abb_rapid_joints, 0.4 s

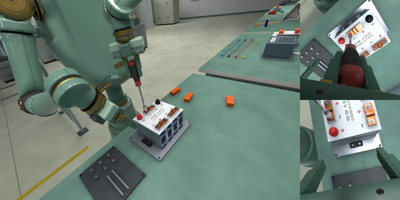R joints 6 20 -9 115 98 -128 -17, 346 -170 200, 1 50 -86, 100 -1 0, 94. L joints 105 0 -113 112 -111 77 36, 298 -42 306, 7 0 -100, 79 61 6, 29. Torso joints 516. Base. Camera 680 -335 504, -61 55 -57, 73 66 -15
T_ROB_R: MoveAbsJ [5.6,20.1,-8.5,114.6,97.5,-128.0,-17.0], vmax, fine, tool0;
T_ROB_R: g_MoveTo 94.2;
T_ROB_L: MoveAbsJ [105.0,-0.1,-113.3,111.6,-111.0,76.6,36.1], vmax, fine, tool0;
T_ROB_L: g_MoveTo 29.5;
Set_torso [516.4];
Set_base [0.0,0.0,0.0];

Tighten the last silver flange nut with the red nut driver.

T_ROB_R: MoveAbsJ [5.7,20.1,-8.5,114.5,97.6,-128.0,-17.0], vmax, fine, tool0;
T_ROB_L: MoveAbsJ [109.1,-2.1,-116.8,112.5,-106.8,70.1,-12.6], vmax, fine, tool0;
T_ROB_L: g_MoveTo 19.9;
